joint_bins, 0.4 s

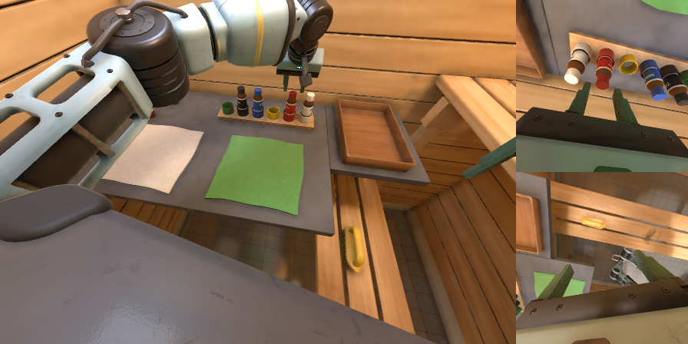R joints 149 58 -89 122 115 -102 -58, 400 -255 1022, 0 0 -100, -82 -57 0, 110. L joints 132 7 -98 49 82 -75 -127, 744 100 937, 42 7 -91, -17 99 0, 41. Torso joints 332. Base. Head 20 54. Camera 206 25 1222, 55 20 -81, 34 -94 0

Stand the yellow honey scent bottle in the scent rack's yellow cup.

128 128 128 128 128 128 128 255 129 128 129 128 128 127 128 95 128 128 128 128 128 128
